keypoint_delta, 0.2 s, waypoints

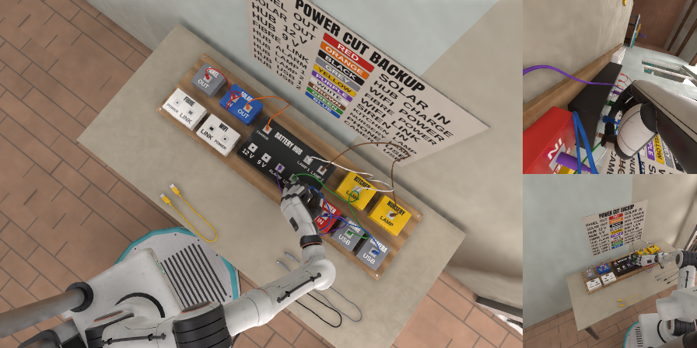R 158 1181 140, 47 42 78, -85 0 52, 1, tips 24 51 153, 26 82 156, 9 64 89, -15 61 79, -31 59 72. Base. Camera 1277, 0 99 15, 100 0 0

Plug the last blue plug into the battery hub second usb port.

R500506500496500502504500498t503514494i503486493m500500500r500500499l501499500 B500500500
